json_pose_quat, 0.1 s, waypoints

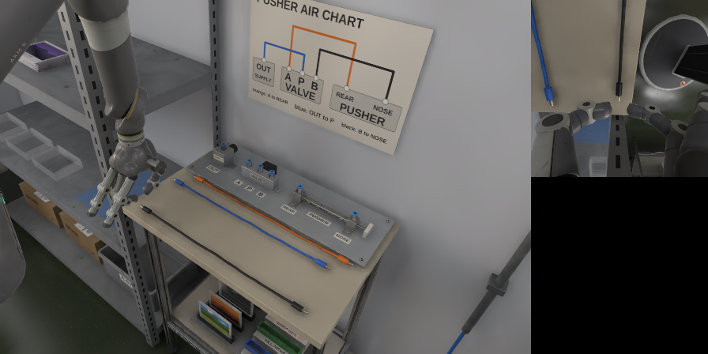R 442 214 49, -3 -1 -100, -95 -30 3, 22, tips 0 -24 158, 30 125 157, 0 22 160, -30 125 157. Camera 207 -579 752, 50 60 -63, 79 -61 5
{"arm": {"position": [0.442, 0.214, 0.049], "rotation": [0.014, 0.805, -0.593, -0.010], "gripper": 0.022, "thumb": [0.000, -0.024, 0.158], "index": [0.030, 0.125, 0.157], "middle": [0.000, 0.022, 0.160], "ring": [-0.030, 0.125, 0.157]}}

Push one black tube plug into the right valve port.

{"arm": {"position": [0.444, 0.204, 0.031], "rotation": [0.008, 0.806, -0.591, -0.008], "thumb": [0.000, -0.024, 0.157], "index": [0.030, 0.124, 0.156], "ring": [-0.030, 0.124, 0.156]}}
